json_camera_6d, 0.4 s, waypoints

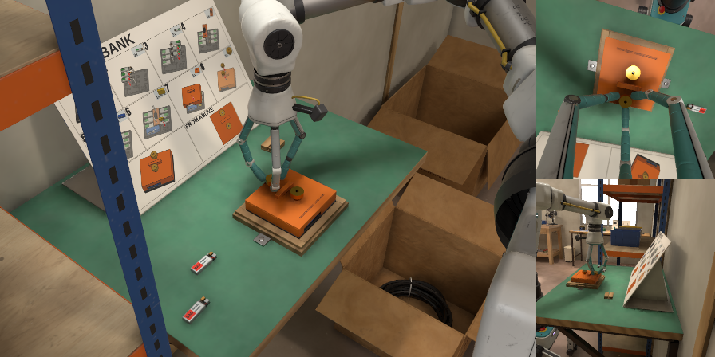R 8 1 1013, 1 75 66, -81 39 -44, 25, tips 0 -19 198, 16 9 199, -17 9 199. Camera 1582, -1 -75 -66
{"arm": {"position": [0.008, 0.001, 1.013], "rotation": [0.590, 0.532, -0.607, -0.807, 0.395, -0.439], "gripper": 0.025, "thumb": [0.000, -0.019, 0.198], "index": [0.016, 0.009, 0.199], "middle": [-0.017, 0.009, 0.199]}}

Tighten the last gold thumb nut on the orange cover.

{"arm": {"position": [0.008, 0.001, 1.013], "rotation": [0.590, 0.532, -0.607, -0.807, 0.395, -0.439], "gripper": 0.034, "thumb": [0.000, -0.024, 0.199], "index": [0.021, 0.012, 0.200], "middle": [-0.021, 0.012, 0.200]}}
